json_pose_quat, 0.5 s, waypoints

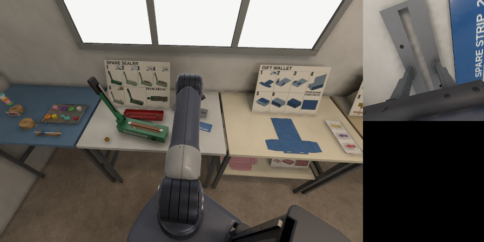R 397 -546 776, 0 0 -100, -35 94 0, 49. Base. Camera -13 90 1551, 39 -51 -77, -80 -60 0
{"arm": {"position": [0.397, -0.546, 0.776], "rotation": [0.002, 0.178, -0.984, 0.001], "gripper": 0.049}, "base": [0.000, 0.000, 0.000]}

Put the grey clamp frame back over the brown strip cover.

{"arm": {"position": [0.399, -0.539, 0.853], "gripper": 0.038}}
